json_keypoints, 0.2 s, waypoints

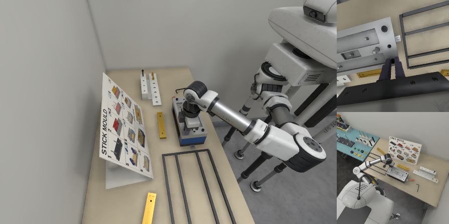R 627 92 972, 0 -1 -100, 2 100 -1, 11. Base. Camera 813 497 1564, -16 -65 -74, -98 18 5
{"arm": {"points": [626.9, 93.3, 1092.0, 626.6, 76.5, 972.1, 627.2, 108.0, 971.8]}, "base": [0.0, 0.0, 0.000]}

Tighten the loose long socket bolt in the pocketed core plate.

{"arm": {"points": [626.0, 92.2, 1092.0, 618.1, 70.6, 971.9, 635.5, 113.7, 972.0]}, "base": [0.0, -0.2, 0.000]}
